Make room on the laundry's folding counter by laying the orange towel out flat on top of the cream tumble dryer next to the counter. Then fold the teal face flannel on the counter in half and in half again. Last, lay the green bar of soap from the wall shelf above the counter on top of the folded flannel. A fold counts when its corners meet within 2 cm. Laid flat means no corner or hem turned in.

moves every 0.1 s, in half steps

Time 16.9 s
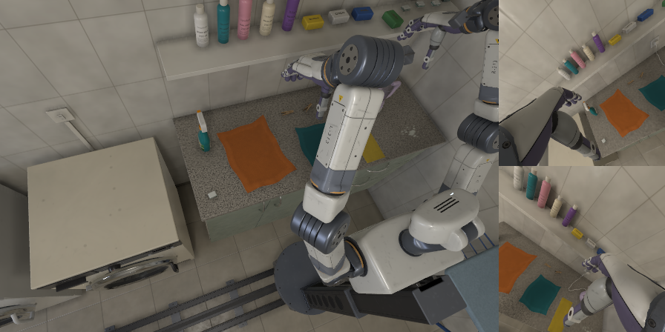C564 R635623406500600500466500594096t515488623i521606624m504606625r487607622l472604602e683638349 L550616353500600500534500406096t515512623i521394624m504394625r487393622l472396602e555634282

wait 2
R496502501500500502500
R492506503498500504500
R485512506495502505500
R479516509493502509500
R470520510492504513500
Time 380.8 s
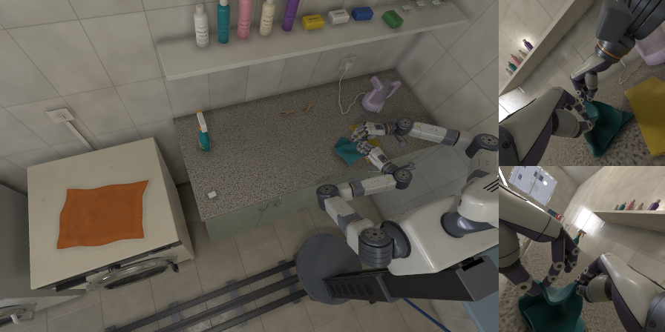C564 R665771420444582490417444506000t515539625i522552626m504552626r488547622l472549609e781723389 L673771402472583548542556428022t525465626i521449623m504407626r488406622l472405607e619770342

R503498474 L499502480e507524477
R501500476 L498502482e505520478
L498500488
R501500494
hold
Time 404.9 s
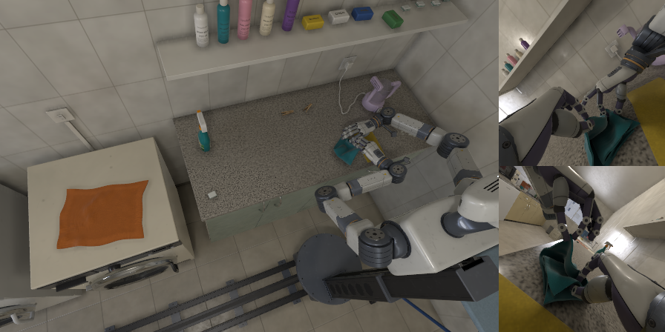C564 R670790431450583476425445464045t525538625i521558624m504636616r485632610l466616593e758736397 L670772409472583548542556428022t525465626i521449623m504407626r488406622l472405607e618770341

Ri500510501
Ri500509501
Ri500508501
hold
hold
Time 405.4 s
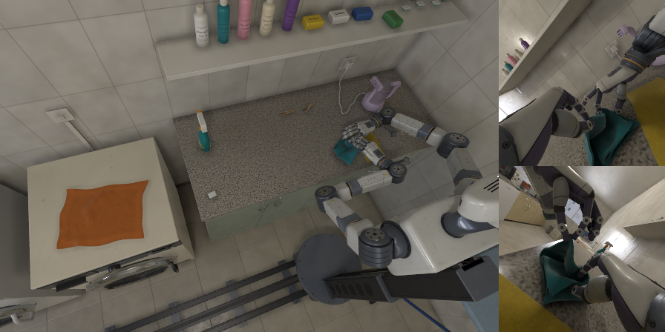C564 R670790431450583476425445464051t525538625i521572625m504636616r485632610l466616593e758736397 L670772409472583548542556428022t525465626i521449623m504407626r488406622l472405607e618770341

hold
hold
R505502505
R511504507
R515502512
R515500512
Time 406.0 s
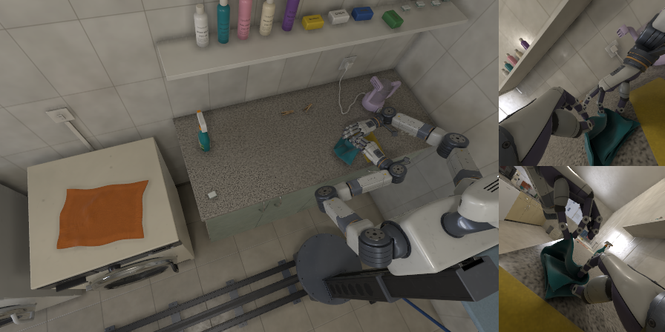C564 R671791432450583476425445464051t525538625i521573625m504636616r485632610l466616593e758736397 L670772409472583548542556428022t525465626i521449623m504407626r488406622l472405607e618770341

R515496512
R513494512
R509494507
hold
hold
hold
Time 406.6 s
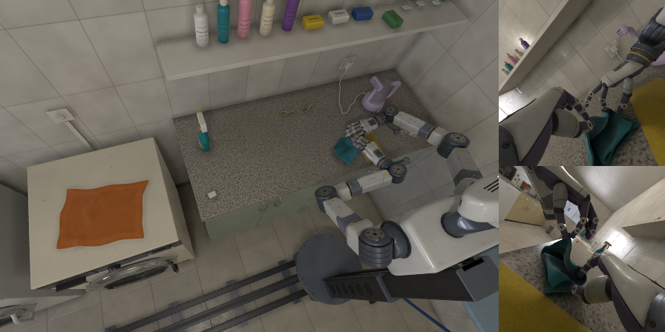C564 R674790434450583476425445464051t525538625i521573625m504636616r485632610l466616593e758735397 L670772409472583548542556428022t525465626i521449623m504407626r488406622l472405607e618770341

R502488500
R502476500
R502466500
R501468496
R493476489
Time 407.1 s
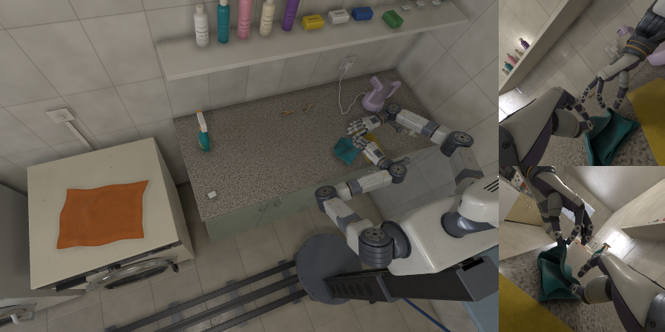C564 R674784434450583476425445464051t525538625i521573625m504636616r485632610l466616593e761733397 L670772409472583549542556428022t525465626i521449623m504407626r488406622l472405607e618770341

R484488482
R477500479
R474510481
R476516481
R478518483
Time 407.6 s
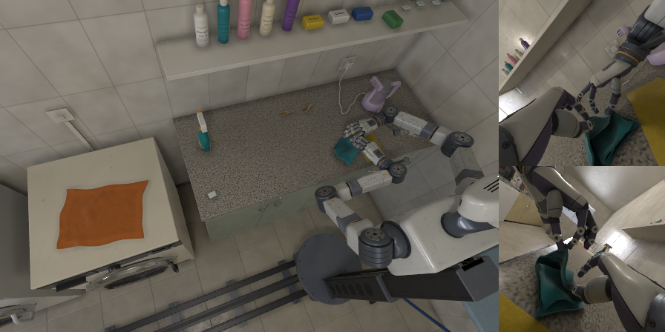C564 R669785429450583476425445464051t525538625i521573625m504636616r485632610l466616593e761733397 L670772409472583548542556428022t525465626i521449623m504407626r488406622l472405607e618770341

hold
R495504495
R500500500
R500500500
hold
R502502502
R507506507
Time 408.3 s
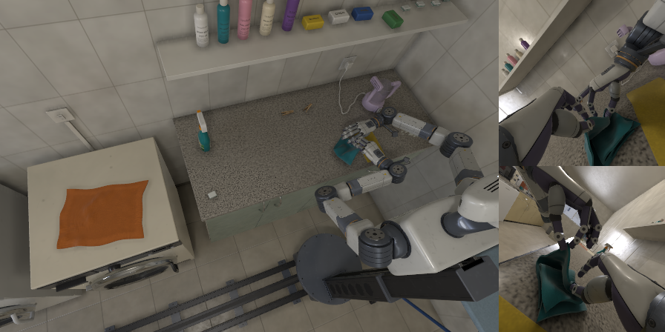C564 R668786429450583476425445464051t525538625i521573625m504636616r485632610l466616593e761734397 L670772409472583548542556428022t525465626i521449623m504407626r488406622l472405607e618770341

R507510507
R500514502
R490514497
R485510492
R487504492
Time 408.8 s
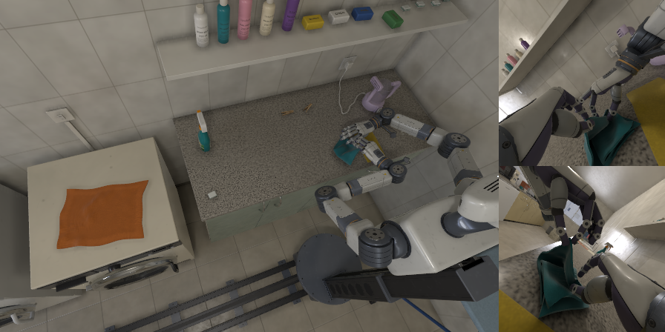C564 R667789428450583476425445464051t525538625i521573625m504636616r485632610l466616593e759735397 L670772409472583548542556428022t525465626i521449623m504407626r488406622l472405607e618770341

hold
hold
R500500500
hold
Ri500493500
Ri501492500
